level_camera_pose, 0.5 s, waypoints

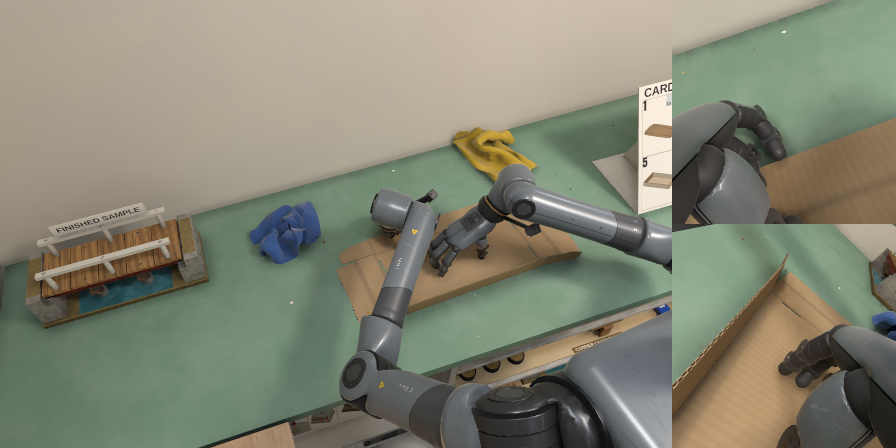R 214 1010 703, -3 100 0, -95 -2 -32, 89, tips 17 -6 124, 28 99 125, 6 99 125, -17 99 121. L 99 1019 788, 38 92 -8, 41 -25 -88, 30, tips 17 -15 108, 27 -79 110, 6 -44 75, -13 -40 66. Camera 1027, -5 77 63, 100 7 0
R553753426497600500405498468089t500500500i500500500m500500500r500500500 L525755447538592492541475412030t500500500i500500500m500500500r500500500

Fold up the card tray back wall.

R554757427498600499405498469074t498514502m500496502 L526754446539592490540474412016t500501501i499518494m500501501r500500499
